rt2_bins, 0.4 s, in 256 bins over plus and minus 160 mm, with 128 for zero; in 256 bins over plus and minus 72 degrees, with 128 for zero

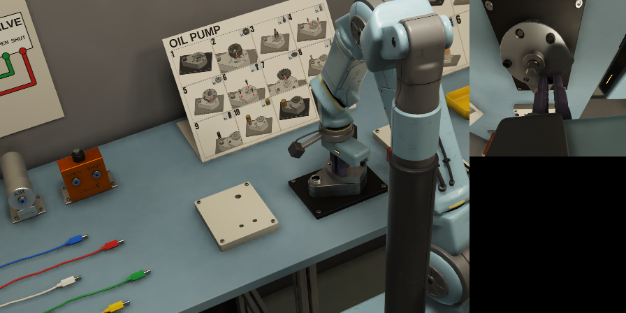R 424 2 72, 0 0 -100, -98 -19 0, 8. Camera -518 540 972, 75 -25 -61, -40 -91 -12

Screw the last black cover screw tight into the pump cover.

0 128 125 128 128 128 40 255
